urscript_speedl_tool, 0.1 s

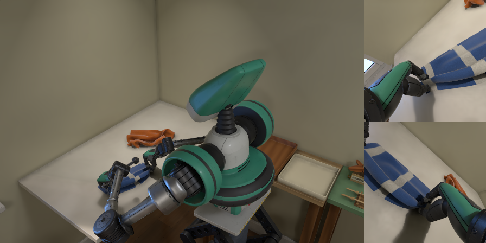R -169 1054 1289, -5 100 4, -78 -6 63, 3, tips 16 31 125, 25 48 125, 6 51 125, -10 41 57, -22 41 52. L -334 1042 1124, -3 100 2, 77 4 -64, 3, tips 15 -37 126, 23 -54 126, 7 -56 126, -10 -43 56, -22 -41 51. Base. Camera 1072, 0 51 86, 100 0 0

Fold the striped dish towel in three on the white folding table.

speedl(in_tool([-0.002, 0.039, -0.083, -0.10, -0.02, 0.08]), a=5) # right
rq_move(255) # right
set_thumb([0.000, 0.000, 0.000]) # right
set_index([0.000, 0.000, 0.000]) # right
set_middle([0.000, 0.000, 0.000]) # right
set_ring([0.000, 0.000, 0.000]) # right
set_little([0.000, 0.000, 0.000]) # right
speedl(in_tool([0.015, -0.033, -0.072, 0.11, -0.06, 0.00]), a=5) # left
rq_move(255) # left
set_thumb([0.000, 0.000, 0.000]) # left
set_index([0.000, 0.000, 0.000]) # left
set_middle([0.000, 0.000, 0.000]) # left
set_ring([0.000, 0.000, 0.000]) # left
set_little([0.000, 0.000, 0.000]) # left
set_base([0.000, 0.000, 0.00])
